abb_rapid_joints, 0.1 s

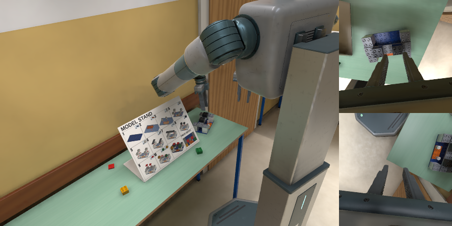R joints 48 48 -81 137 54 -94 141, 362 -202 208, 0 0 -100, 83 56 0, 39. L joints 54 9 -80 81 -118 85 104, 539 -53 132, -11 -8 -99, 58 -82 0, 39. Torso joints 916. Base. Camera -449 701 853, 76 -39 -52, -49 -87 -8
T_ROB_R: MoveAbsJ [47.6,47.6,-81.1,136.7,53.7,-94.1,141.3], vmax, fine, tool0;
T_ROB_R: g_MoveTo 39.5;
T_ROB_L: MoveAbsJ [53.9,9.0,-79.7,80.8,-118.3,85.4,104.0], vmax, fine, tool0;
T_ROB_L: g_MoveTo 39.5;
Set_torso [915.8];
Set_base [0.0,0.0,0.0];

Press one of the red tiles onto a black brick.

T_ROB_R: MoveAbsJ [47.6,47.5,-81.1,136.7,53.7,-94.2,141.4], vmax, fine, tool0;
T_ROB_R: g_MoveTo 38.9;
T_ROB_L: MoveAbsJ [56.4,14.6,-77.4,91.8,-115.3,91.1,109.4], vmax, fine, tool0;
T_ROB_L: g_MoveTo 45.5;
Set_base [0.1,-0.1,0.0];
